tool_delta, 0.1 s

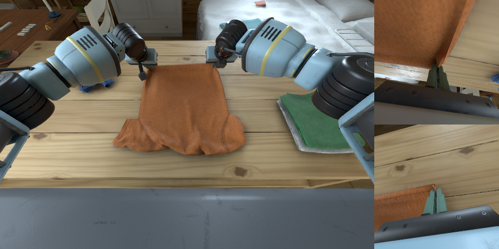R 125 392 564, -3 82 57, 100 0 6, 3. L -170 399 558, 2 82 57, -100 0 5, 4. Base. Head 0 58. Camera 1265, 0 85 53, 100 0 0

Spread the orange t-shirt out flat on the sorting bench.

R499501527497501504497 L501502527497499496496 B500500500 E500499
